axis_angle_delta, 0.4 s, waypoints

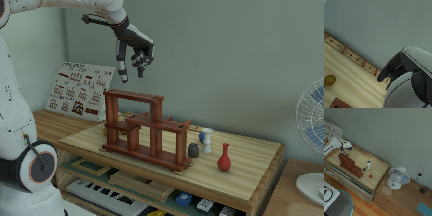R 552 51 297, 4 -1 -100, 100 0 4, 46, tips 22 20 176, 21 113 178, 9 62 106, -14 57 94, -30 55 84. Base. Camera -297 -606 475, 82 51 -28, 53 -85 0

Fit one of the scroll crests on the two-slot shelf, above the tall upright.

position: 6.7 5.0 -0.5; rotation: 0.12 -0.99 -0.01 2.0; gripper: 4.5; thumb: 0.0 0.1 0.0; index: 0.0 0.0 0.0; middle: 0.0 0.0 0.0; ring: 0.0 0.0 -0.1; little: 0.0 0.0 0.0
base: 0.0 0.0 0.0
